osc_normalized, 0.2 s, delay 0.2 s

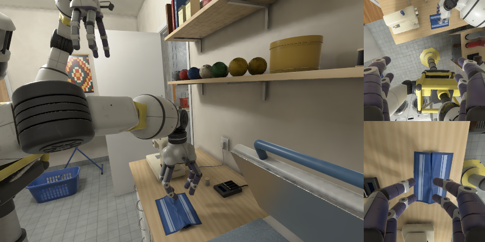R 781 -12 101, 0 0 -100, -97 -24 0, 51, tips 30 -38 235, 29 38 235, -29 38 235, -29 -38 235. L 434 173 763, 0 0 -100, 0 -100 0, 202, tips 29 117 235, 29 -117 234, -29 -117 234, -29 117 234. Camera 713 -764 592, 12 97 -21, 99 -13 -6

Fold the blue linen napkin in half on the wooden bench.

[-0.065, -0.018, -0.088, -0.002, -0.009, -0.024, 0.34, 0.000, 0.000, 0.000, 0.000, 0.000, 0.000, 0.000, 0.000, 0.000, 0.000, 0.000, 0.000, 0.000, 0.000, 0.000, 0.000, 0.000, 0.000, -1.00, 0.000, 0.000, 0.000, 0.000, 0.000, 0.000, 0.000, 0.000, 0.000, 0.000, 0.000, 0.000]
